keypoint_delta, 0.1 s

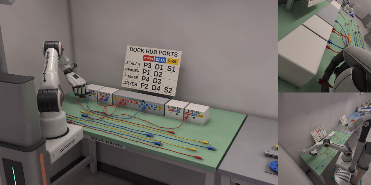R -421 800 2058, 2 100 2, 83 -1 -56, 0, tips 24 55 153, 27 80 156, 9 64 89, -14 61 79, -31 60 72. Base. Camera 831, 0 35 94, 100 1 0

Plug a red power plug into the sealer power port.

R505501509499499500499499500t504522488i503478487m500500500r500500499l501500500 B500500500
